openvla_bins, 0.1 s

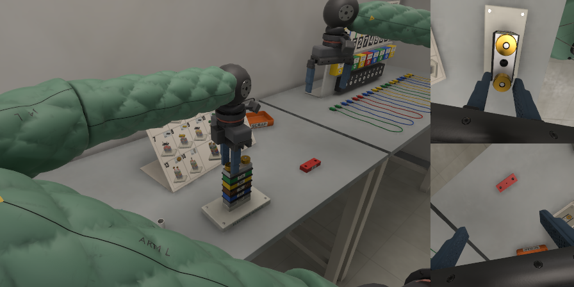R 342 -177 842, 2 86 50, -96 15 -22, 110. L 38 53 694, 2 86 51, 49 43 -76, 34. Camera 561, -2 -86 -51

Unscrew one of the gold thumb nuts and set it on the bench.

128 128 128 128 128 128 255 128 127 128 129 164 151 79
